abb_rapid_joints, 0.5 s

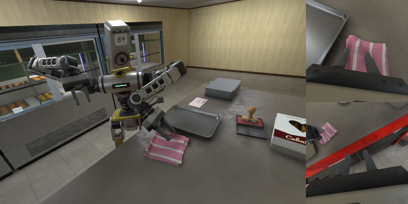R joints 151 49 -116 119 -75 57 42, 435 -119 190, 62 33 -71, 47 -88 0, 36. L joints 116 26 -118 92 -108 99 119, 547 246 40, 37 64 -67, 87 -50 0, 44. Torso joints 464. Camera 1039 165 445, -90 4 -44, 8 99 -8
T_ROB_R: MoveAbsJ [150.9,49.0,-116.2,119.3,-74.8,56.7,42.2], vmax, fine, tool0;
T_ROB_R: g_MoveTo 35.8;
T_ROB_L: MoveAbsJ [116.2,26.0,-117.6,91.7,-108.3,98.7,119.5], vmax, fine, tool0;
T_ROB_L: g_MoveTo 44.1;
Set_torso [464.1];

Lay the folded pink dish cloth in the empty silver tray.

T_ROB_L: MoveAbsJ [113.7,25.4,-118.4,91.7,-109.7,97.5,121.5], vmax, fine, tool0;
